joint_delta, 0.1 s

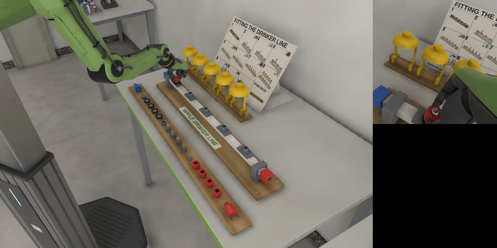R joints 11 9 69 -42 39, 565 -241 100, 15 23 -96, 84 -54 0, 11, tips 15 29 124, 15 65 125, 7 45 63, -10 43 56. Torso joints 937. Base. Camera -457 -821 786, 68 37 -63, 43 -90 -7

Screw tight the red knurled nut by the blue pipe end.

R482504507535582489t505514496i502486496m500500500r500500500 B500500500
